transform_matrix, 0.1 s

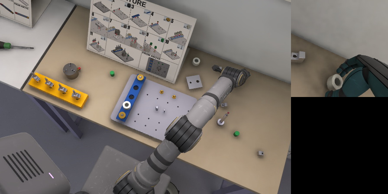R 640 -181 27, -1 0 -100, 87 -50 -1, 46, tips 13 10 105, 17 68 105, 4 68 106. Base. Camera 9 -63 1126, 34 16 -93, 44 -90 1
matrix: 0.500 0.866 -0.005 0.640 0.866 -0.500 0.002 -0.181 -0.001 -0.006 -1.000 0.027; gripper: 0.046; thumb: 0.013 0.010 0.105; index: 0.017 0.068 0.105; middle: 0.004 0.068 0.106
base: 0.000 0.000 0.000

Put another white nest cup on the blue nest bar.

matrix: 0.500 0.866 -0.006 0.640 0.866 -0.500 0.002 -0.181 -0.001 -0.006 -1.000 0.026; gripper: 0.031; thumb: 0.014 0.023 0.105; index: 0.017 0.059 0.106; middle: 0.004 0.058 0.106
